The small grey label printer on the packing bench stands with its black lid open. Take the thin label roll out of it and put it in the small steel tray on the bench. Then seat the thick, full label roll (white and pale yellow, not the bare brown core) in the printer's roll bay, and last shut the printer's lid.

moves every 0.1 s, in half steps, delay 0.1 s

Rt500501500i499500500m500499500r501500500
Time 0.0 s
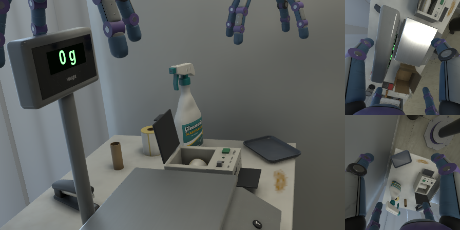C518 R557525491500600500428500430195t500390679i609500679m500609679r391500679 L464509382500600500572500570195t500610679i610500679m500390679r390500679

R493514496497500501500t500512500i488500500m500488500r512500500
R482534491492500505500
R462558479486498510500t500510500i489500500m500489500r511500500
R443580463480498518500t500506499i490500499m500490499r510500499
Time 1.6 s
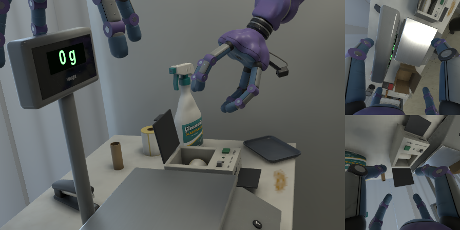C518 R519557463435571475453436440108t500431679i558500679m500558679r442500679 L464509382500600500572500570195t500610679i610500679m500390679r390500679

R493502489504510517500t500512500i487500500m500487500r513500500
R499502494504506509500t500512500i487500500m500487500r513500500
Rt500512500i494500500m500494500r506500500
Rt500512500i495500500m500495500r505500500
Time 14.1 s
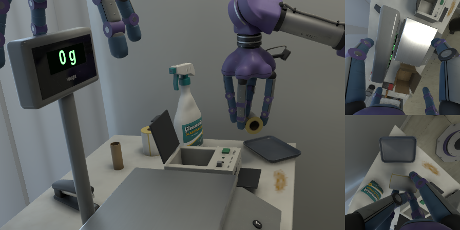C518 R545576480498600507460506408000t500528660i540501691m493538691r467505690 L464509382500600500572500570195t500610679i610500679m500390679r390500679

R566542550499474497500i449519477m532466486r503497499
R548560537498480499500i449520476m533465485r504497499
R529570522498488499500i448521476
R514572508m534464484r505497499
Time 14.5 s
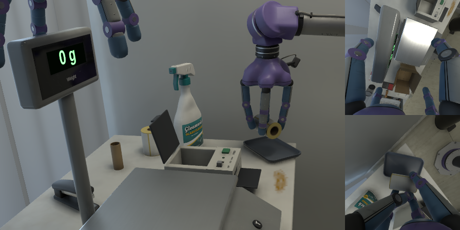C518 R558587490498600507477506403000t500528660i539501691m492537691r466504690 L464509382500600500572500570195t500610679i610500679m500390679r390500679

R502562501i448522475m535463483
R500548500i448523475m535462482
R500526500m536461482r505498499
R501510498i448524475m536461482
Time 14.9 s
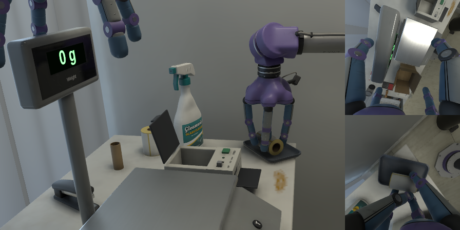C518 R559599491498600506478505403000t500528660i540502691m491536690r467502690 L464509382500600500572500570195t500610679i610500679m500390679r390500679

Rm536460481r505499499
Ri448525474
Ri494504499m504496500r501502500
Rt500499501i498503499m504496499r502501499
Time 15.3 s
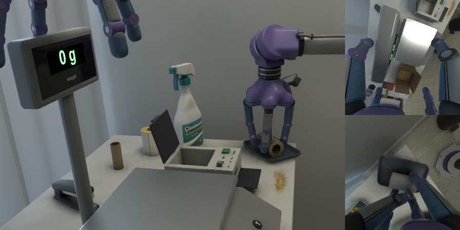C518 R559600490498600506478506403000t500528660i540502691m491536690r467502690 L464509382500600500572500570195t500610679i610500679m500390679r390500679

Rt500491507i484502489m505485488r506500489
Rt500485512i486500468m506489468r510497468
Rt500479515i490500446m506497448r499497450
Rt500480514i490503450m509504455r493497457
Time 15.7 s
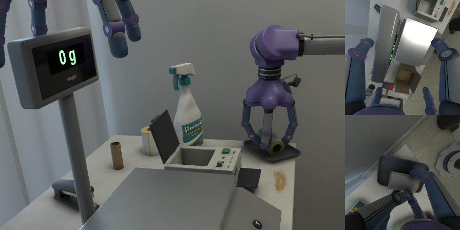C518 R559600490498600506478506403000t500528660i541496679m490532676r477503671 L464509382500600500572500570195t500610679i610500679m500390679r390500679

Rm509498468r490498475
Rt500493503i504500488m505503487
Rt500491505i502500494m502503494r495500496
Rt500493504r497500496
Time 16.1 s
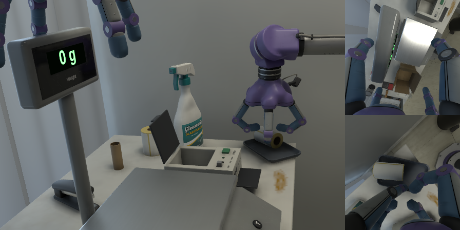C518 R559600490498600506478506403006t500506675i533500635m499532635r468500637 L464509382500600500572500570195t500610679i610500679m500390679r390500679

Rr498500496
R500482500i501500500
R498456499r500500499
R491434495501508503500
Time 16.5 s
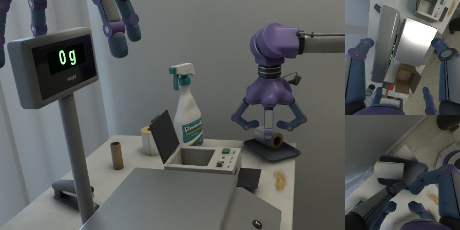C518 R559597490498600506478506403014t500500679i534500632m500534632r466500632 L464509382500600500572500570195t500610679i610500679m500390679r390500679

R483422485502522504500
R471424475501538506500
R459436463502550508500
R453448459503558511500
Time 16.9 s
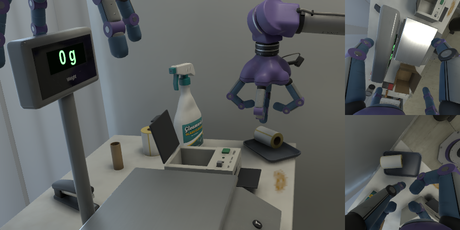C518 R554581487496600509458506409014t500500679i534500632m500534632r466500632 L464509382500600500572500570195t500610679i610500679m500390679r390500679

R451450458503562511500
R453452459503560511500
R454456460504556509500
R463464465505546508500
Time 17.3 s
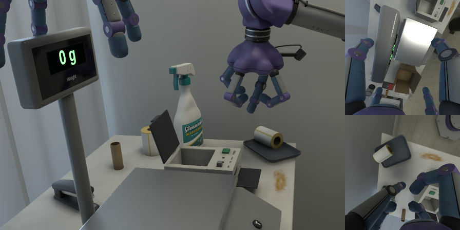C518 R544570478492599514423502436014t500500679i534500632m500534632r466500632 L464509382500600500572500570195t500610679i610500679m500390679r390500679

R469472474503536507500
R483484485502522504500
R493494493
hold
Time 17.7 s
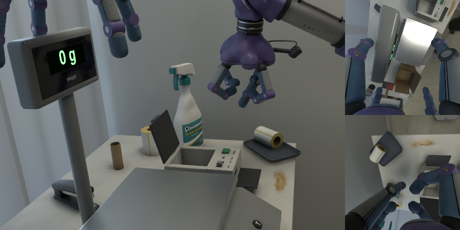C518 R539565473491598517410500456014t500500679i534500632m500534632r466500632 L464509382500600500572500570195t500610679i610500679m500390679r390500679

R500500500
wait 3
Rt500491504i502500508m500502508r498500508
Rt500460512i516500530m500516530r484500530
Rt500422509i546500545m500547545r454500545
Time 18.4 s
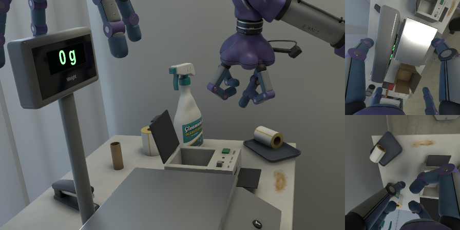C518 R538565473491598518411500455020t500495681i535500637m500535637r465500637 L464509382500600500572500570195t500610679i610500679m500390679r390500679

Rt500410498i567500537m500568537r433500537
Rt500429489m500555518
hold
Ri513500498m500513498r486500498
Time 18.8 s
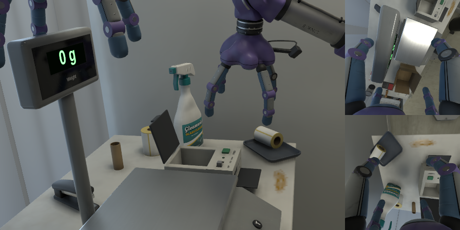C518 R539565473491598518411500455183t500398682i601500681m500601681r400500680 L464509382500600500572500570195t500610679i610500679m500390679r390500679

hold
Rt500498499r495500499
R498498499500498500500t500507500i495500500m500495500r506500500
R493486496501488498500t500515500i488500500m500488500r512500500
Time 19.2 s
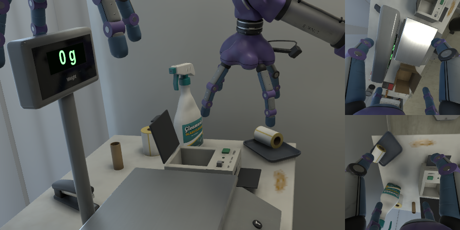C518 R538565473491598518411500455195t500390679i609500679m500609679r391500679 L464509382500600500572500570195t500610679i610500679m500390679r390500679

R484470492504474498500t500513500r511500500
R459454494508460503500t500508499i490500499m500490499r510500499
R437444496511452505500t500504499i490500499m500490499r511500499
R422438501515452507500t500504500i489500500m500489500r511500500
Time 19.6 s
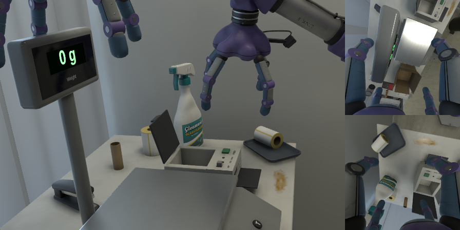C518 R532558472487597519423502436170t500405679i594500679m500594679r405500679 L464509382500600500572500570195t500610679i610500679m500390679r390500679

R414438503516454508500t500506500i488500500m500488500r512500500
R410442505519456507500t500507500i487500500m500487500r513500500
R407444506520458505500t500508500i488500500m500488500r512500500
R406446508523460505500t500508500i488500500m500488500r512500500
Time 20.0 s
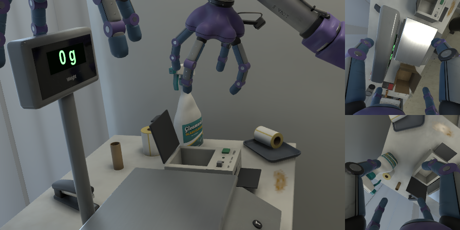C518 R513545473475594523449508414147t500413679i580500679m500580679r421500679 L464509382500600500572500570195t500610679i610500679m500390679r390500679

R406450512524460503500t500509500i488500500m500488500r512500500
R403458516529458499500t500509500i488500500m500488500r512500500
R401464519533456497500t500509500i488500500m500488500r512500500
R405474521534456490500t500509500i488500500m500488500r512500500
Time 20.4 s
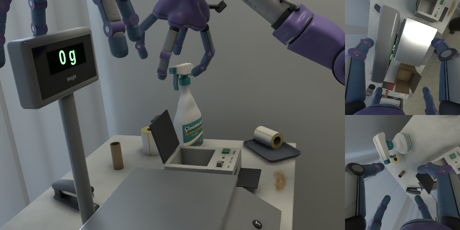C518 R492535475468590530478524405123t500424679i566500679m500566679r434500679 L464509382500600500572500570195t500610679i610500679m500390679r390500679

R413486524536458487500t500511500i489500500m500489500r511500500
R422502527536460484500t500512500i495500500m500495500r505500500
R432518531536462480500t500512500i496500500m500496500r504500500
R441534534534462476500t500512500
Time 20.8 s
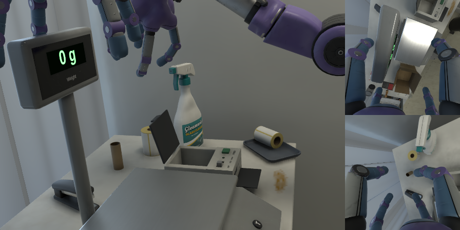C518 R474533481467585541512546412099t500437679i555500679m500555679r445500679 L464509382500600500572500570195t500610679i610500679m500390679r390500679

R452550536533462473500t500507498i487500497m500487497r513500497
R466568540531464470500t500504500i499500500m500499500r501500500
R476584542527466467500t500509498i487500497m500487497r513500497
R493594542523468467500t500501501i505500502m500505502r495500502
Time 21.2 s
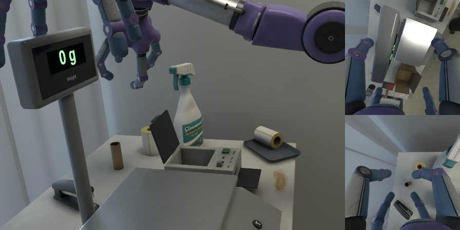C518 R465544489474582551546557432083t500446678i548500678m500549678r451500678 L464509382500600500572500570195t500610679i610500679m500390679r390500679

R505600541519470469500r495500501
R516596538514476473500m500508502
R522588533509482477500
R522570525506486483500
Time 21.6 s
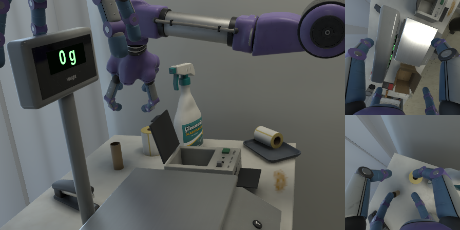C518 R466564497482581556570550450085t500447679i552500679m500552679r448500679 L464509382500600500572500570195t500610679i610500679m500390679r390500679

R519554519506490487500
R513530510
hold
R499500502500500500500
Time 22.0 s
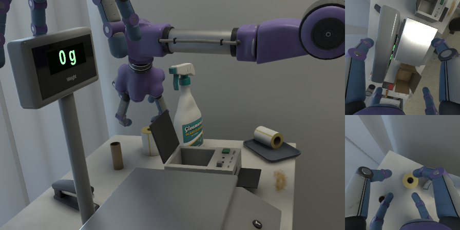C518 R469573501485581557577546456086t500447679i552500679m500553679r447500679 L464509382500600500572500570195t500610679i610500679m500390679r390500679

hold
hold
R501500498
hold
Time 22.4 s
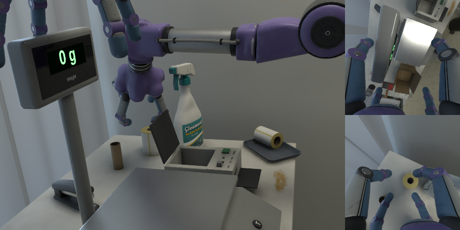C518 R469573501485581557577546456086t500447679i552500679m500553679r447500679 L464509382500600500572500570195t500610679i610500679m500390679r390500679

hold
R508520503
R516540505
R522554506
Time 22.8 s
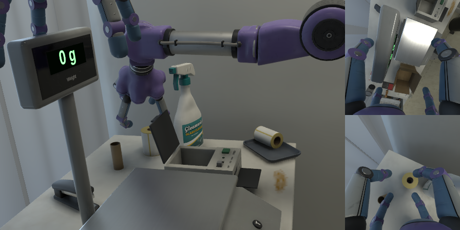C518 R470576501485581557577546456086t500447679i552500679m500553679r447500679 L464509382500600500572500570195t500610679i610500679m500390679r390500679

R519554507
R517550511
R512546515
R509540515
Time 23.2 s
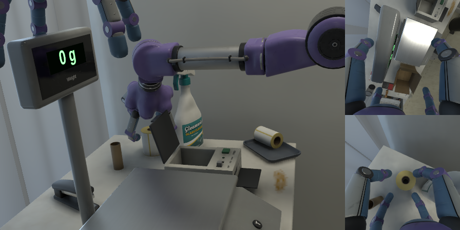C518 R474587503485581557577546456086t500447679i552500679m500553679r447500679 L464509382500600500572500570195t500610679i610500679m500390679r390500679

R506534513
R505530510
R504526509
R502524508
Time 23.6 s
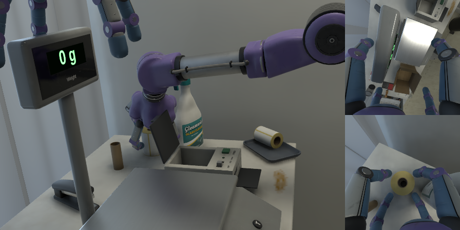C518 R476595506485581557577546456086t500447679i552500679m500553679r447500679 L464509382500600500572500570195t500610679i610500679m500390679r390500679

R500522507
R501514506
R499504502
hold
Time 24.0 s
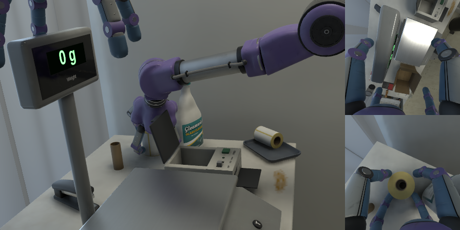C518 R476598507485581557577546456086t500447679i552500679m500553679r447500679 L464509382500600500572500570195t500610679i610500679m500390679r390500679

hold
Rt500505500i494500500m500494500r505500500
hold
Rt500505500i494500500m500494500
Rt500501500i494500500m500494500r505500500
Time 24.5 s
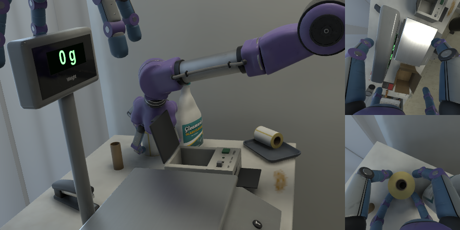C518 R476598507485581557577546456079t500450679i548500679m500549679r450500679 L464509382500600500572500570195t500610679i610500679m500390679r390500679

Rt500499500i494500500m500494500r505500500
Ri498500499m500494499
Rm500499499r505500500
R500500500t500502500i496501499m500497499r501500500
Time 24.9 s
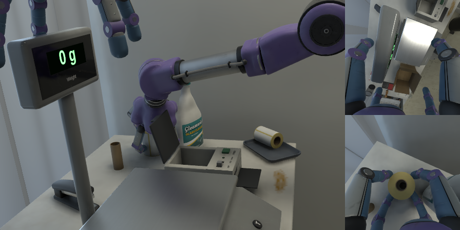C518 R476598507485581557577546456074t500450679i544499680m500544679r455500679 L464509382500600500572500570195t500610679i610500679m500390679r390500679

Rt500506498i490501497m500492497r506500498
Rt500510497i484500495m500486495r512500495
Rt500511496i482500494m500483494r515500494
Rt500510497
hold
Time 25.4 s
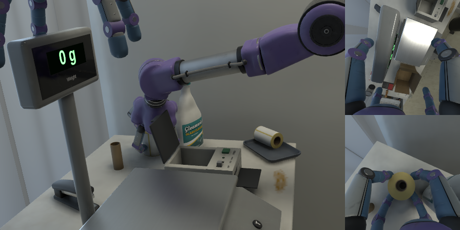C518 R476598507485581557577546456069t500453678i542500679m500542678r457500678 L464509382500600500572500570195t500610679i610500679m500390679r390500679

hold
R493478496
R487456490
R479436480m499488496r514501496
R475424473497500501500
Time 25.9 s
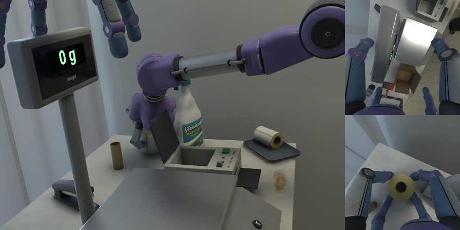C518 R474594506485581557577546456064t500455678i540501678m500538677r458499678 L464509382500600500572500570195t500610679i610500679m500390679r390500679

R473416464496500502500i486497495
R472412457496500502500
R477412450494502506500
R483412445492506509500
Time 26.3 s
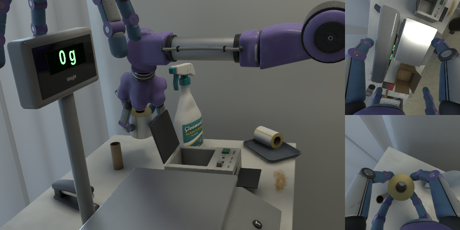C518 R469577498483582555577546455064t500455678i540501678m500538678r458499678 L464509382500600500572500570195t500610679i610500679m500390679r390500679

R497418440489514514500
R511422436484520518500i486496494r513502495
R531434439481524523500
R548442445479528527500
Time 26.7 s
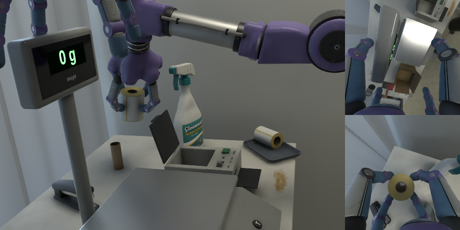C518 R468559485479584550567550445064t500455678i540501678m500538678r458499678 L464509382500600500572500570195t500610679i610500679m500390679r390500679

R566452458476532527500
R577460470475532529500
R587466485473532535500i486495495
R594468499471532539500
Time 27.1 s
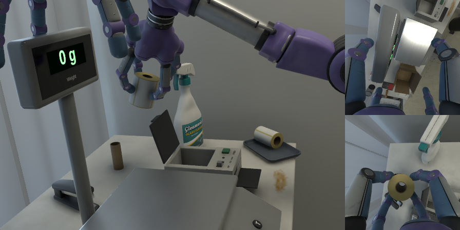C518 R481548475470586541542551425064t500455678i540500678m500538677r458500678 L464509382500600500572500570195t500610679i610500679m500390679r390500679

R589480508469526535500
R574496510468516529500
R562508510466512524500
R556530504460514520500
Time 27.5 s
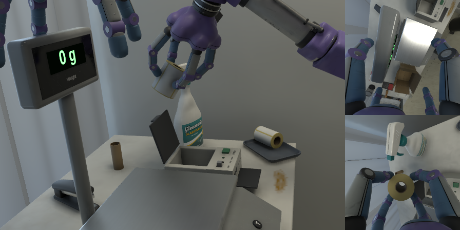C518 R498544475454583531514541410064t500455678i540500678m501538677r459500678 L464509382500600500572500570195t500610679i610500679m500390679r390500679

R551554497451516519500
R548572494444518515500m498491497
R544580497444522510500
R541584502446526507500
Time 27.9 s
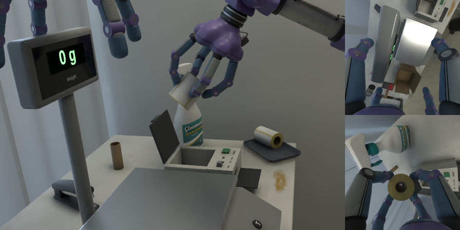C518 R509554474445583510499510401064t500455678i540500678m501538677r459500678 L464509382500600500572500570195t500610679i610500679m500390679r390500679

R540588511447530505500
R541588521450534505500
R540590530455536505500
R539588536462536505500
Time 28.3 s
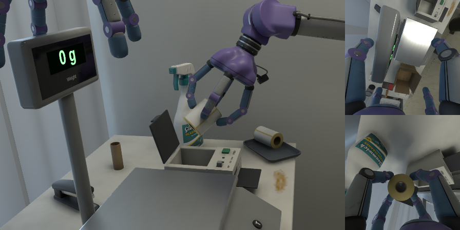C518 R517573475442581491477473406064t500455678i540500678m501538678r459500678 L464509382500600500572500570195t500610679i610500679m500390679r390500679

R537586539469534504500
R531578533479526504500m497491497r513500495
R525568525486520503500
R515552514492512502500
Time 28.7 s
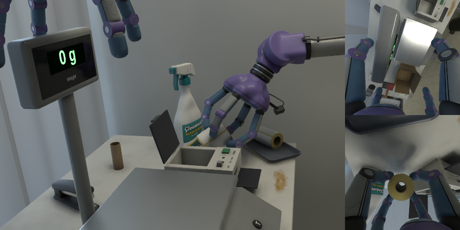C518 R524591482437576487458452423064t500455678i540499678m501538678r459500678 L464509382500600500572500570195t500610679i610500679m500390679r390500679

R509538505
R503520502
R503518502500502496500
R503516502500502496500r512500496
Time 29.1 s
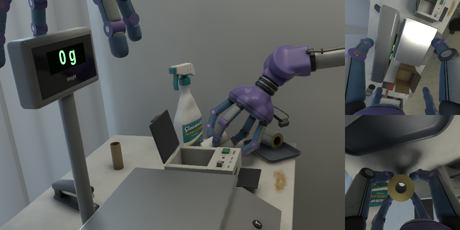C518 R526597483434574487456448427064t500455678i540499678m500539677r458500677 L464509382500600500572500570195t500610679i610500679m500390679r390500679

R502516501
Rt500506498i489497496m499492498r511499497
Rt500502499i496499498m500496499r505500499
Rt500499500i501500500m500501500r500500501
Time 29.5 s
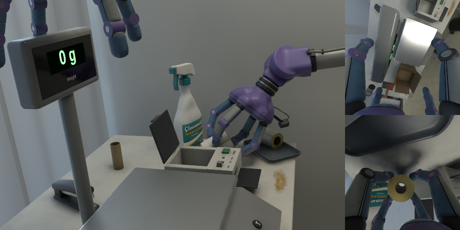C518 R526598483434574487455448427064t500456678i539499678m499539677r457501677 L464509382500600500572500570195t500610679i610500679m500390679r390500679

Rt500497500i503500500m500502500r498500500
Rt500495500i505500500m500503500r496500500
Rt500484501i519500501m500517501r486500500
Ri522501501m500520501r483499501
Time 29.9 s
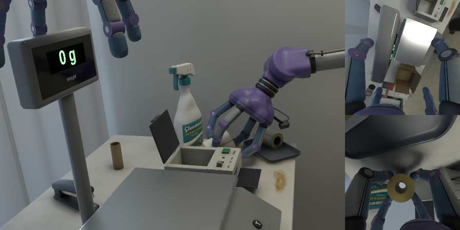C518 R526599484435575487455448427071t500452678i542499678m500543678r454501678 L464509382500600500572500570195t500610679i610500679m500390679r390500679

Rt500487501i516501501r488499501
Ri506501499m500506500r495500500
Rt500494500i499500500
Ri498500500
